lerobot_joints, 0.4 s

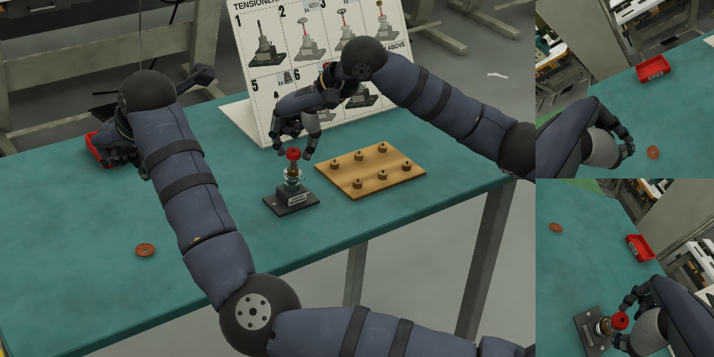R joints 80 4 -47 59 46 -83 15, 701 -1 114, 0 0 -100, 91 42 0, 17, tips 13 24 125, 19 69 126, 7 44 71, -9 41 64, -21 41 57. L joints 89 31 -49 52 61 -82 16, 736 291 183, 1 -18 -98, -100 0 -1, 0, tips 15 -40 124, 17 -51 125, 7 -44 68, -10 -41 61, -22 -40 55. Torso joints 551. Base. Camera -95 804 852, 60 -56 -58, -67 -74 3
{"right_j1.pos": 80.3, "right_j2.pos": 4.1, "right_j3.pos": -47.1, "right_j4.pos": 59.3, "right_j5.pos": 46.0, "right_j6.pos": -83.4, "right_j7.pos": 15.5, "right_grip.pos": 18, "right_thumb_x.pos": 12.7, "right_thumb_y.pos": 23.9, "right_thumb_z.pos": 124.7, "right_index_x.pos": 18.8, "right_index_y.pos": 68.7, "right_index_z.pos": 126.1, "right_middle_x.pos": 6.9, "right_middle_y.pos": 43.9, "right_middle_z.pos": 71.2, "right_ring_x.pos": -9.4, "right_ring_y.pos": 40.6, "right_ring_z.pos": 64.3, "right_little_x.pos": -21.1, "right_little_y.pos": 40.7, "right_little_z.pos": 57.4, "left_j1.pos": 89.4, "left_j2.pos": 30.9, "left_j3.pos": -48.7, "left_j4.pos": 51.9, "left_j5.pos": 61.3, "left_j6.pos": -82.2, "left_j7.pos": 16.3, "left_grip.pos": 0, "left_thumb_x.pos": 14.8, "left_thumb_y.pos": -39.8, "left_thumb_z.pos": 124.2, "left_index_x.pos": 16.7, "left_index_y.pos": -50.8, "left_index_z.pos": 125.3, "left_middle_x.pos": 6.5, "left_middle_y.pos": -43.8, "left_middle_z.pos": 68.5, "left_ring_x.pos": -10.0, "left_ring_y.pos": -41.1, "left_ring_z.pos": 61.0, "left_little_x.pos": -21.8, "left_little_y.pos": -39.9, "left_little_z.pos": 55.0, "t1.pos": 550.8, "forward.pos": 0.0, "left.pos": 0.0, "turn_left.pos": 0.0}

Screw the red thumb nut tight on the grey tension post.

{"right_j1.pos": 80.3, "right_j2.pos": 4.0, "right_j3.pos": -47.1, "right_j4.pos": 59.3, "right_j5.pos": 45.9, "right_j6.pos": -83.4, "right_j7.pos": 15.5, "right_grip.pos": 0, "right_thumb_x.pos": 2.5, "right_thumb_y.pos": 36.4, "right_thumb_z.pos": 123.9, "right_index_x.pos": 28.6, "right_index_y.pos": 56.5, "right_index_z.pos": 124.7, "right_middle_x.pos": 6.8, "right_middle_y.pos": 43.8, "right_middle_z.pos": 70.8, "right_ring_x.pos": -9.5, "right_ring_y.pos": 40.6, "right_ring_z.pos": 64.5, "right_little_x.pos": -20.9, "right_little_y.pos": 40.7, "right_little_z.pos": 57.4, "left_j1.pos": 89.4, "left_j2.pos": 30.9, "left_j3.pos": -48.7, "left_j4.pos": 51.9, "left_j5.pos": 61.3, "left_j6.pos": -82.2, "left_j7.pos": 16.3, "left_grip.pos": 0, "left_thumb_x.pos": 15.7, "left_thumb_y.pos": -44.2, "left_thumb_z.pos": 122.8, "left_index_x.pos": 17.8, "left_index_y.pos": -46.5, "left_index_z.pos": 124.0, "left_middle_x.pos": 6.5, "left_middle_y.pos": -43.8, "left_middle_z.pos": 68.4, "left_ring_x.pos": -10.1, "left_ring_y.pos": -41.2, "left_ring_z.pos": 61.7, "left_little_x.pos": -21.5, "left_little_y.pos": -39.9, "left_little_z.pos": 54.8, "t1.pos": 550.8, "forward.pos": 0.0, "left.pos": 0.0, "turn_left.pos": 0.0}
